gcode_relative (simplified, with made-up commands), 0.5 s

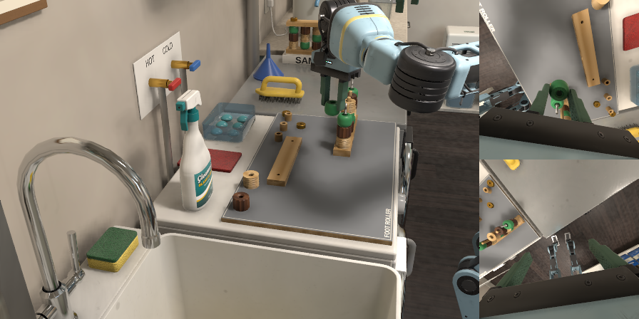R 428 -56 1173, 0 0 -100, 0 -100 0, 110. L 424 392 1026, 1 0 -100, 98 -19 0, 37. Base. Camera -92 1441 1509, 53 -69 -48, -80 -59 -3

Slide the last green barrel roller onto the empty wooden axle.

T2 G91 G1 X-10.9 Y-98.4 Z5.4 A0.0 B0.0 C0.0 S28.5
